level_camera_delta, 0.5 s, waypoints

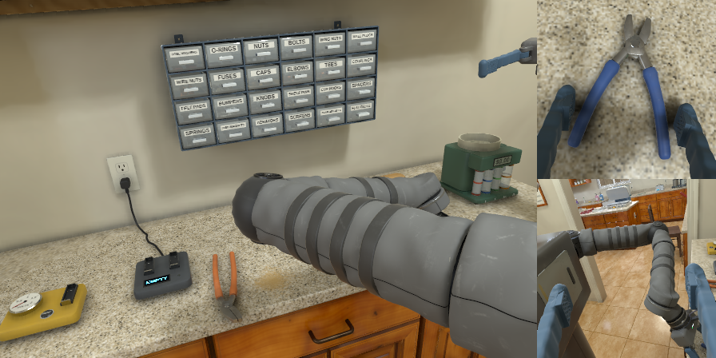R 471 100 674, -78 14 -62, -62 3 79, 124. L 246 513 733, -8 82 57, 99 0 13, 110. Camera 533, -3 39 92, 100 8 0

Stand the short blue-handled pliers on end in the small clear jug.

L500499500500500500420
